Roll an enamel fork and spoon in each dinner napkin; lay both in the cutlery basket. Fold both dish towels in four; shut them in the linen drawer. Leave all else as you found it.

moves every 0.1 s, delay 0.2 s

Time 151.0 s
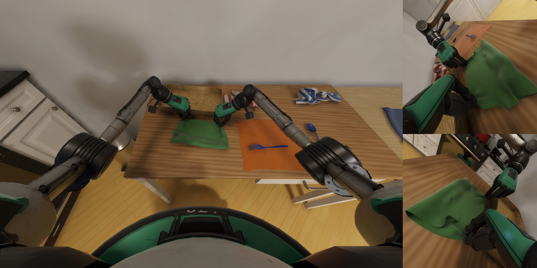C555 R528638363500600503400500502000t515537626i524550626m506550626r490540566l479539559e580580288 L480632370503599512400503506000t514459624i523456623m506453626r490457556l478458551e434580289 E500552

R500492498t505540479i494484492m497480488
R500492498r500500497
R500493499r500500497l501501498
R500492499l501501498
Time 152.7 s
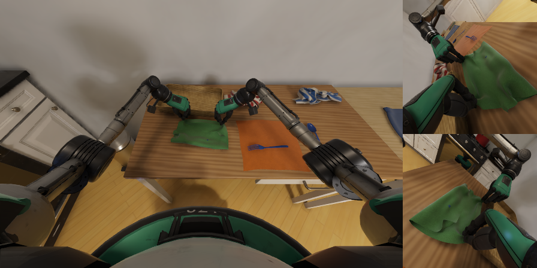C555 R528629360499600503400499502000t515539625i524547625m507549626r490542556l478542551e585580285 L480630368503599512400503506000t514459624i523456623m506453626r490457556l478458551e432581287 E500552

R500489489 L498491490
R500491487 L499492489
R500492486499501500500 L498493489499501500500
R500492486499502501500 L498493489497501500500
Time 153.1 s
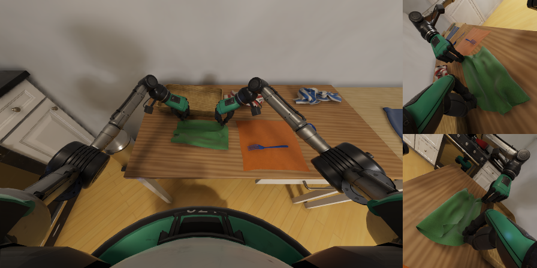C555 R528624355500600503400499502000t515539625i524547625m507549626r490543556l478542551e590580283 L480626363503599512400503506000t514459624i523456623m506453626r490457556l478458551e428583284 E500552

R500492487499503501500 L498493489496500500500
R500494486499504501500 L499495488495500500500
R500495485499504501500 L499496487495500500500
R500495484499504501500 L499497486495500500500
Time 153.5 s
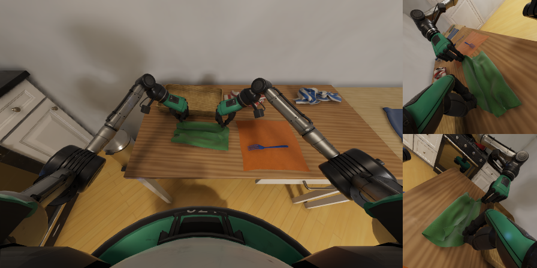C555 R528621350499600502400499505000t515539625i524547625m507549626r490543556l478542551e594581279 L479623359503600509400503506000t514459624i523456623m506453626r490457556l478458551e426584282 E500552

R500495485499504501500 L499497487496500500500
R500497485499503501500 L499498487496500500500
R500499485499502501500 L499499487496500500500
R499501485 L499501487
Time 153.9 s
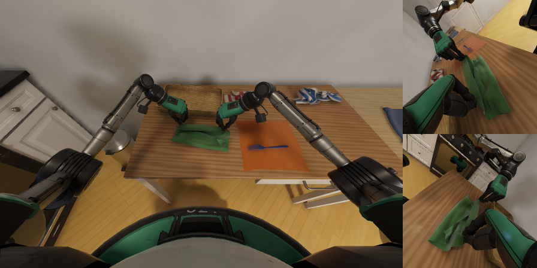C555 R528619344498600501401498511000t515539625i524547625m507549626r490543556l478542551e598582274 L479622353503600503400503506000t514459624i523456623m506453626r490457556l478458551e424585280 E500552

R499502485500501500500 L499502487
R499504484 L499504486
R500505484 L499504486
R500506484 L499505486
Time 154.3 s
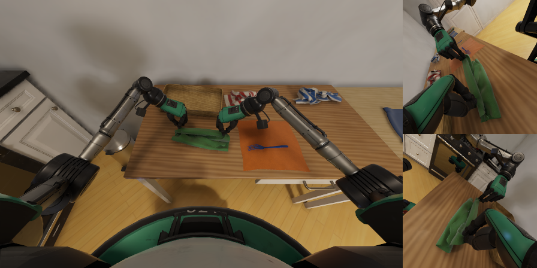C555 R528619337497600501401497513000t515539625i524547625m507549626r490543556l478542551e601583270 L479622347503600500400503506000t514459624i523456623m506453626r490457556l478458551e422586277 E500552

R500506486 L499505487
R499507486 L498505488
R499507487 L498506489
R499509488 L498507490
